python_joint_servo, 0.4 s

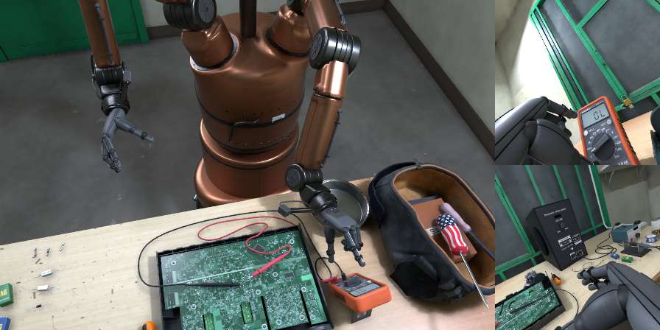R joints 39 18 -11 137 -52 -58 80, 429 -364 181, 72 59 -37, 63 -78 -1, 81, tips 13 -10 103, 18 89 104, 3 89 105, -11 90 102. L joints -11 79 -2 69 26 -66 -11, 746 49 90, 84 0 -55, -50 -41 -76, 56, tips 13 8 104, 13 -84 105, 5 -36 63, -8 -34 56. Torso joints 45. Camera 1043 -228 895, -59 12 -80, 21 98 0
right.servo_j([0.679, 0.310, -0.189, 2.385, -0.912, -1.016, 1.389])
right.gripper.move(0.081)
right.move_thumb(0.013, -0.010, 0.103)
right.move_index(0.018, 0.089, 0.104)
right.move_middle(0.003, 0.089, 0.105)
right.move_ring(-0.011, 0.090, 0.102)
left.servo_j([-0.199, 1.382, -0.039, 1.203, 0.458, -1.155, -0.195])
left.gripper.move(0.056)
left.move_thumb(0.013, 0.008, 0.104)
left.move_index(0.013, -0.084, 0.105)
left.move_middle(0.005, -0.036, 0.063)
left.move_ring(-0.008, -0.034, 0.056)
torso.move(0.045)

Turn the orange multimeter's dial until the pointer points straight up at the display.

left.gripper.move(0.029)
left.move_thumb(0.013, -0.013, 0.105)
left.move_index(0.012, -0.066, 0.105)
left.move_ring(-0.008, -0.033, 0.056)
